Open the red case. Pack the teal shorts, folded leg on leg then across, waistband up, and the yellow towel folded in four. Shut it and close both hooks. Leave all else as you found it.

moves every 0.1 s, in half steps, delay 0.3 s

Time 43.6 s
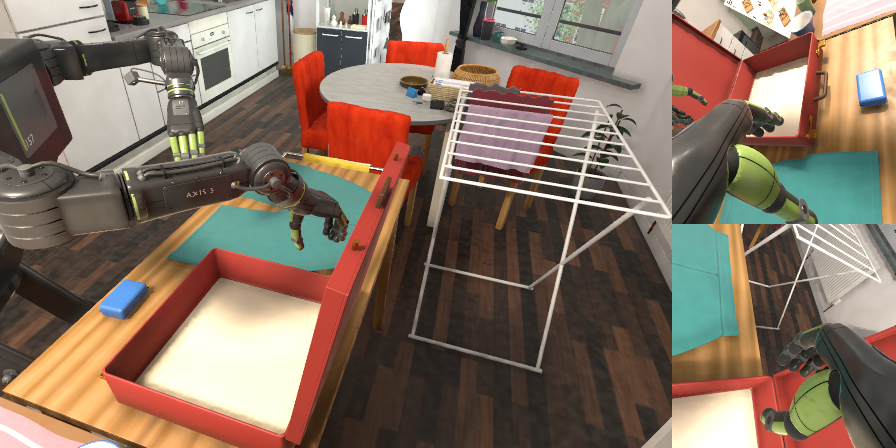C535 R494624408500600501579500561052t515513624i521580625m504581625r487581622l472583609e412570362 L412610467500600501474499597096t515512623i521394624m504394625r487393622l472396602e376571563

B514524522
B506509509
hold
hold
hold
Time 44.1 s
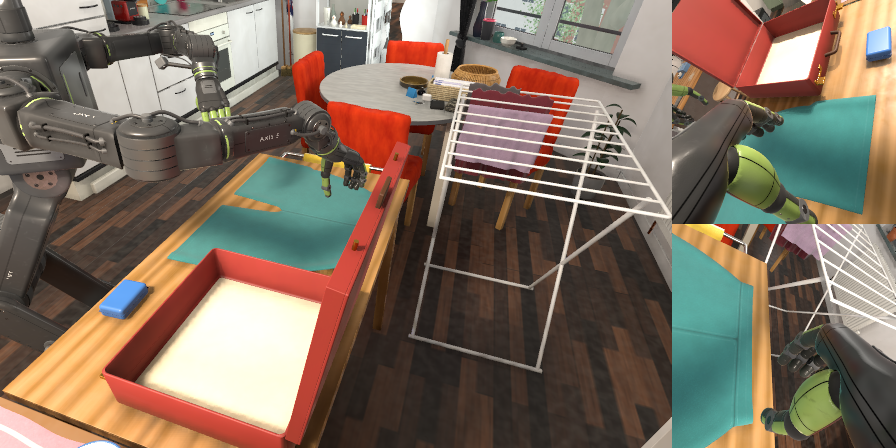C535 R505624459499600499571501571052t515513624i521580625m504581625r487581622l472583609e428570395 L417611507500600499461501592096t515512623i521394624m504394625r487393622l472396602e368571592

hold
hold
hold
R497496497
hold
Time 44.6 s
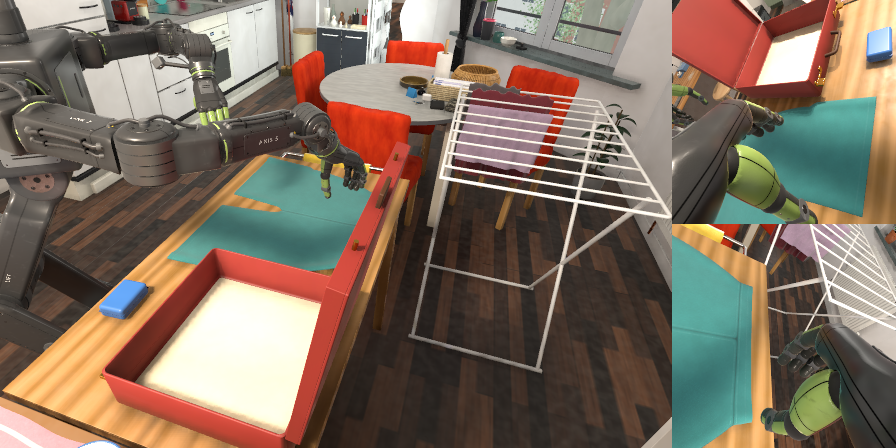C535 R505624458500600500570500571052t515513624i521580625m504581625r487581622l472583609e429570396 L417611505500600500461500592096t515512623i521394624m504394625r487393622l472396602e368571591

hold
R498498501 L498500501
R497506503e502510506 L499506503e502510499
R497518503e502522506 L497520503e500524500
R496532501e502536506 L496532501e502534499
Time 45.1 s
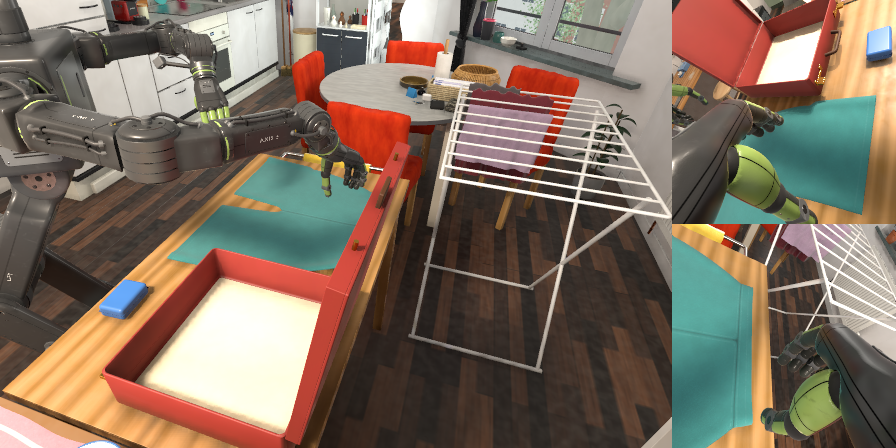C535 R505624459500600500570500571052t515513624i521580625m504581625r487581622l472583609e429570396 L417611506500600500461500592096t515512623i521394624m504394625r487393622l472396602e368571592

R498542501e502544506 L498542501e500542500
R496552499e502550506 L497552499e502550499
R497546499e501548504 L498548501e500550500
R498538501e501544504 L496540501e500544500
R496538501e501544504 L498538501e502542499
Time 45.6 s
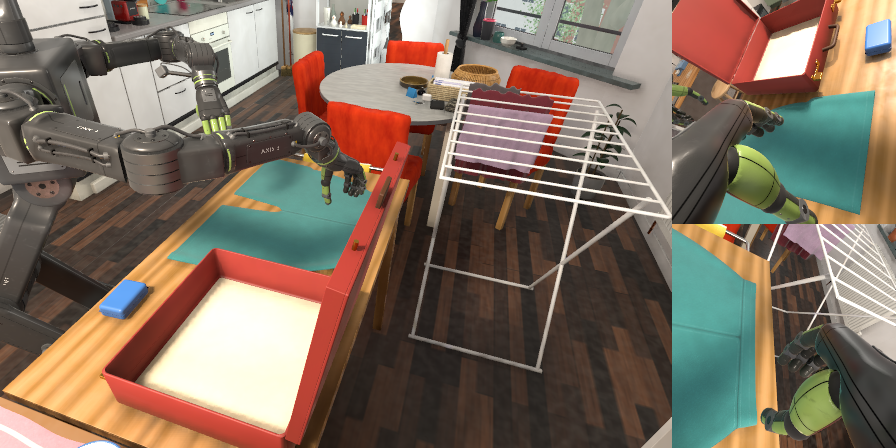C535 R506629459500600500570500571052t515513624i521580625m504581625r487581622l472583609e429577397 L417616506500600500461500592096t515512623i521394624m504394625r487393622l472396602e368578592

R496542501e501546504 L498542501e502546499
R498544501e501548504 L498546501e500548500
R498542501e501546504 L498544501e500546500
R496540501e501544504 L498540501e502542499
R496538501e501544504 L496540501e502542499
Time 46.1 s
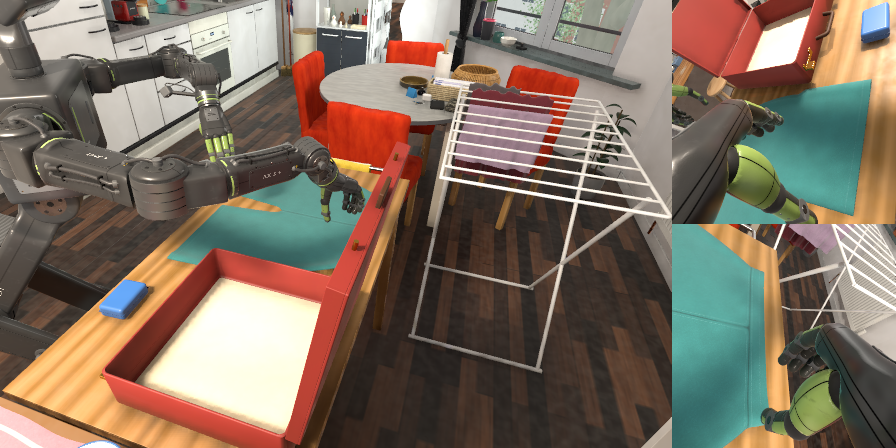C535 R505644459500600500570500571052t515513624i521580625m504581625r487581622l472583609e429589396 L417631506500600500461500592096t515512623i521394624m504394625r487393622l472396602e368590592

R498538501e501544504 L496538501e500544500
R498530501e501538504 L498530501e502540499
R498516501e501526504 L498518501e502524499
Le500512500
Re501502502 Le500502500
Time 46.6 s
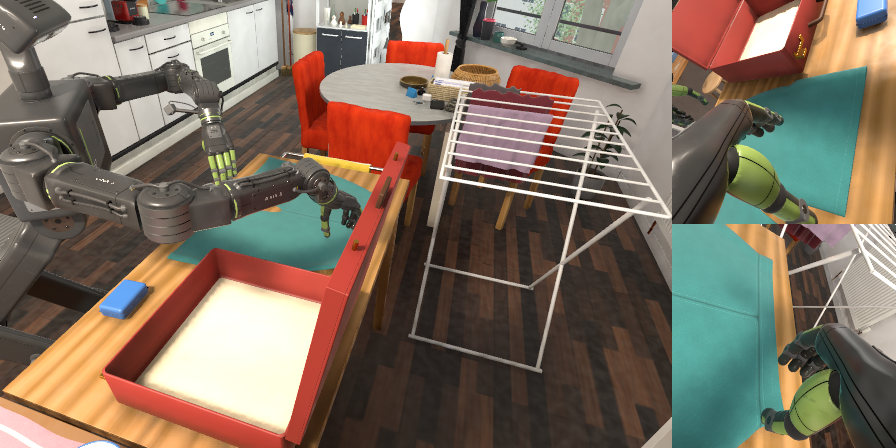C535 R505654459500600500570500571052t515513624i521580625m504581625r487581622l472583609e429601397 L417641506500600500461500592096t515512623i521394624m504394625r487393622l472396602e368602592

hold
hold
R498496501
R498500501 L496502495500502500500t500491501i500509501m500509500r500510500l500507504
R500502500 L492508482500506500500t500489501i500512501m500512500r500512500l500509505
